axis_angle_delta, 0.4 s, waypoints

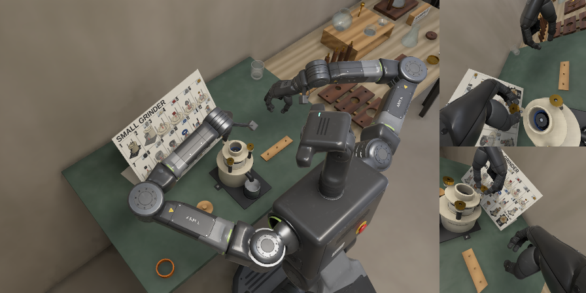R 408 -220 1002, 0 0 -100, 87 50 0, 26, tips 15 26 124, 24 67 125, 6 67 125, -10 40 66, -22 39 60. L 443 -1 1004, 0 0 -100, -69 72 0, 15, tips 15 -31 124, 24 -59 126, 6 -63 125, -10 -43 56, -22 -42 51. Base. Camera -160 529 2078, 44 -37 -82, -65 -76 -1

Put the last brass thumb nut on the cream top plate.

right position: 0.0 0.0 0.0; rotation: -0.72 -0.66 0.19 0.1; gripper: 2.5; thumb: 0.0 0.0 0.0; index: 0.0 0.0 0.0; middle: 0.0 0.0 0.0; ring: 0.0 0.0 0.0; little: 0.1 0.0 -0.1
left position: 0.0 0.1 -0.1; rotation: -0.87 -0.28 -0.42 0.1; gripper: 0.1; thumb: 0.2 -1.6 -0.5; index: -0.2 0.9 -0.3; middle: 0.0 0.8 -0.3; ring: 0.0 0.0 0.0; little: 0.0 0.0 0.0
base: 0.0 0.0 0.0
